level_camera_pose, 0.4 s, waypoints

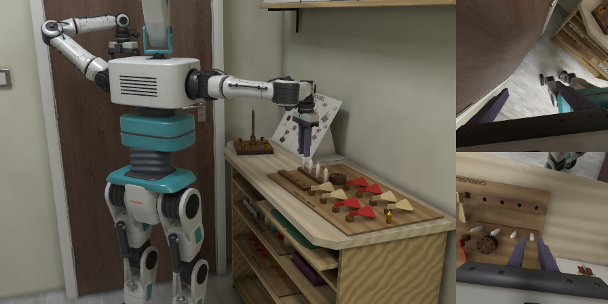R 302 548 1804, 0 100 0, -35 0 94, 30. L -473 294 2156, 0 100 0, 89 0 -46, 128. Base. Camera 1492, 0 29 96, 100 1 0
R575637701500600500465500594030 L382574789500600500589500454128 B500500500

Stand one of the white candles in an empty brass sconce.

R575645701500600500465500594030
